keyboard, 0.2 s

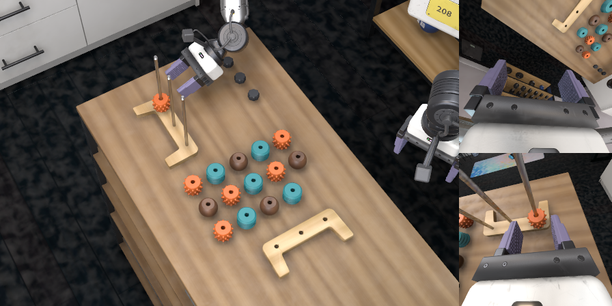R -124 1433 1110, -78 42 -46, -50 0 86, 53. L 360 1131 707, 0 100 0, -81 0 58, 94. Camera 1516, 0 85 53, 100 0 0

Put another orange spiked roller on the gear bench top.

R> a4 f4 s2
